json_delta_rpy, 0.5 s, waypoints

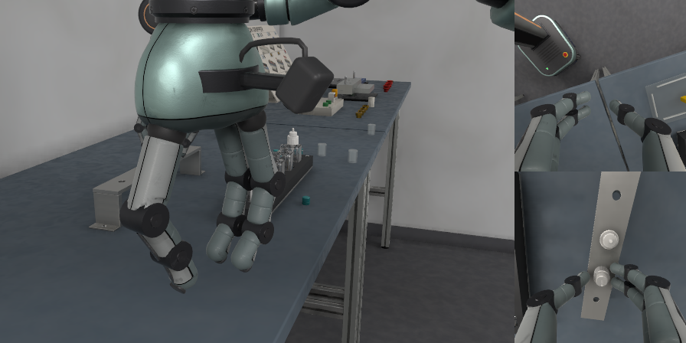R 582 -299 925, 0 0 -100, 100 -5 0, 29, tips 0 -23 145, 12 22 146, -12 23 147. L 421 333 1013, 0 0 -100, 60 80 0, 26, tips 0 22 146, 12 -21 146, -12 -21 147. Base. Camera 374 656 1164, 5 -96 -28, -100 -5 0

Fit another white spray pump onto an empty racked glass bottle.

{"right": {"position": {"x": 0.1, "y": 0.2, "z": 0.0}, "rotation": {"roll": 0.0, "pitch": -0.1, "yaw": 0.0}, "grip": 0.15, "thumb": {"thumb_x": 0.0, "thumb_y": 4.6, "thumb_z": 1.0}, "index": {"index_x": 0.0, "index_y": -5.0, "index_z": 0.0}, "middle": {"middle_x": 0.0, "middle_y": -6.1, "middle_z": 0.0}}, "left": {"position": {"x": -0.4, "y": 0.0, "z": 0.1}, "grip": 0.21, "thumb": {"thumb_x": 0.0, "thumb_y": 0.5, "thumb_z": -0.1}, "index": {"index_x": 0.0, "index_y": -0.1, "index_z": -0.1}, "middle": {"middle_x": 0.0, "middle_y": -0.6, "middle_z": 0.1}}, "base": {"forward": 0.0, "left": -0.1, "turn_left": 0.0}}
